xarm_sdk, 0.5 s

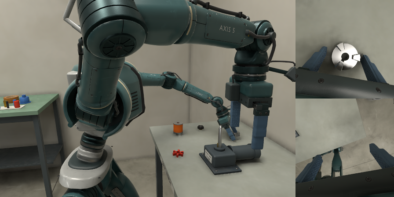R 409 -309 323, 0 0 -100, 0 -100 0, 110. L 645 339 19, 44 -24 -87, -48 -88 0, 80. Base. Camera 203 -765 523, -3 97 -25, 100 2 -3
right.set_servo_cartesian([408.9, -308.8, 323.0, -180.0, 0.0, 0.0])
right.set_gripper_position(850)
left.set_servo_cartesian([644.7, 339.4, 19.1, -179.9, -29.8, -28.6])
left.set_gripper_position(618)
base.move(0.0, 0.0, 0.0)

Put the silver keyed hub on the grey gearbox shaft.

right.set_servo_cartesian([409.0, -308.8, 322.9, -180.0, 0.0, 0.0])
left.set_servo_cartesian([644.8, 339.7, 19.9, -180.0, -30.3, -28.5])
left.set_gripper_position(200)
base.move(-0.1, 0.2, 0.0)
